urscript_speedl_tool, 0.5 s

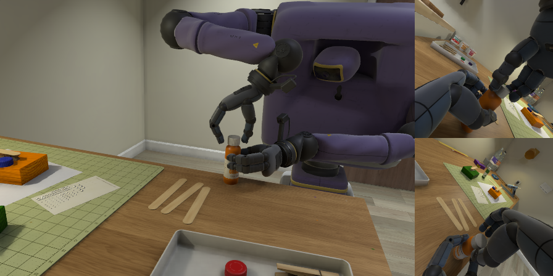R 66 200 648, 0 100 0, -100 0 -2, 38, tips 17 14 106, 26 67 107, 7 67 107. L 70 249 641, -99 13 5, 5 0 100, 26, tips 17 -15 106, 26 -56 107, 7 -56 107. Camera 309, 1 30 95, 100 -5 0

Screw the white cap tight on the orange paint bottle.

speedl(in_tool([0.004, 0.000, 0.001, 0.00, 0.00, -1.63]), a=5) # right
rq_move(139) # right
set_thumb([0.000, 0.000, 0.000]) # right
set_index([0.000, 0.000, 0.000]) # right
set_middle([0.000, 0.000, 0.000]) # right
speedl(in_tool([0.000, 0.000, 0.000, 0.00, 0.00, 0.00]), a=5) # left
rq_move(220) # left
set_thumb([0.000, 0.000, 0.000]) # left
set_index([0.000, 0.000, 0.000]) # left
set_middle([0.000, 0.000, 0.000]) # left
